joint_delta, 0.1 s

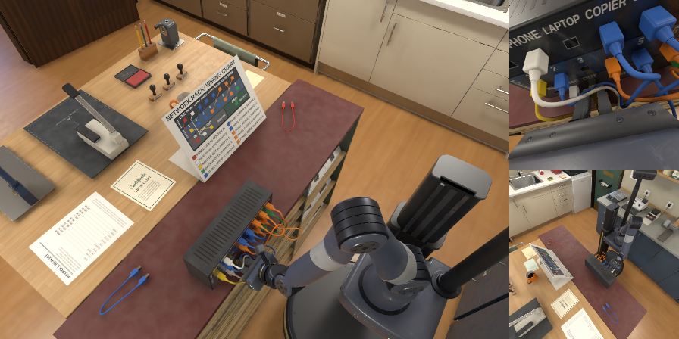R joints 50 39 117 59 -35 153, 262 -412 909, 1 -77 -63, -100 -1 0, 15. Torso joints 512. Base. Camera 567 -151 2005, -47 -33 -82, -57 82 0

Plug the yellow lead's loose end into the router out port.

R503502497495502501485 B500500500
